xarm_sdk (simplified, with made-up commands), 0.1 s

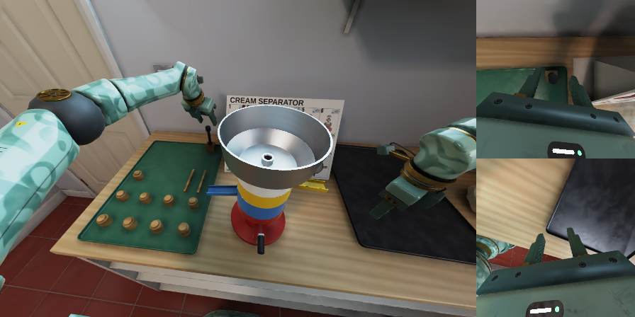R 400 -341 125, 0 0 -100, 57 -82 0, 44. L 723 197 159, 41 -11 -91, -26 -97 0, 56. Base. Head 6 44. Camera 154 9 503, 72 8 -69, 11 -99 0
right.set_servo_cartesian([399.8, -340.6, 125.4, -180.0, 0.1, 34.7])
right.set_gripper_position(339)
left.set_servo_cartesian([723.5, 197.2, 159.2, 179.9, -24.9, -15.1])
left.set_gripper_position(431)
base.move(0.0, 0.0, 0.0)
head.move(6.1, 43.6)

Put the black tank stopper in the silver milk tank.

right.set_servo_cartesian([400.0, -340.4, 125.7, -180.0, 0.0, 34.7])
left.set_servo_cartesian([723.8, 197.2, 156.8, 179.9, -24.9, -15.1])
